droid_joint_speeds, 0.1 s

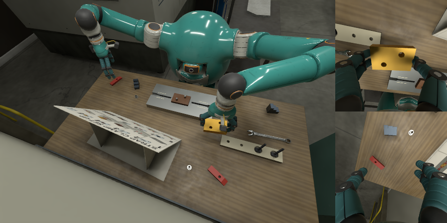R joints 118 115 -61 124 121 -106 14, 337 -372 164, 0 0 -100, 88 48 0, 108, tips 0 -63 146, 12 61 147, -12 62 147. L joints 138 74 -95 108 -66 86 -22, 477 189 101, 1 0 -100, 14 -99 0, 85, tips 0 53 146, 12 -48 147, -12 -48 147. Torso joints 380. Base. Camera 789 146 660, -48 -26 -84, -34 94 -9

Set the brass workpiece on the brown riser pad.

[0.01, 0.00, 0.02, 0.00, 0.01, -0.02, 0.01, 0.15, 0.000, 0.000, 0.000, 0.000, 0.000, 0.000, 0.000, 0.000, 0.000, 0.20, -0.35, 0.04, 0.32, 0.19, -0.15, 0.51, 0.45, 0.000, 0.000, 0.000, 0.000, 0.000, 0.000, 0.000, 0.000, 0.000, -0.005, 0.000, 0.000, 0.00]
